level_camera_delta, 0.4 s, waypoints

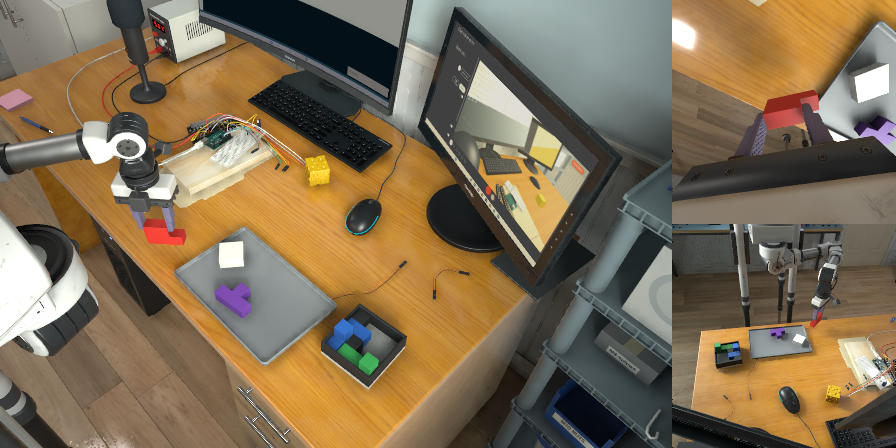R -354 817 772, -1 100 1, 100 1 -7, 49. Base. Camera 1661, 1 73 69, 100 -2 0

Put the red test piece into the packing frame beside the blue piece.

R536469482500478500487
